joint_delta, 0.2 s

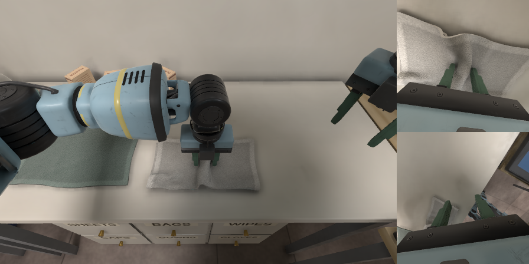R joints 138 62 -93 121 -75 97 -69, 420 -285 1011, 0 0 -100, -79 -62 0, 56. L joints 109 11 -90 96 80 -89 85, 452 -18 838, 0 0 -100, 0 -100 0, 37. Torso joints 381. Base. Head 0 52. Camera 199 0 1277, 62 0 -78, 0 -100 0

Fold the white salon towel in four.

R500500500499500500499500 L497500497499497503499493 B500500500 E500500
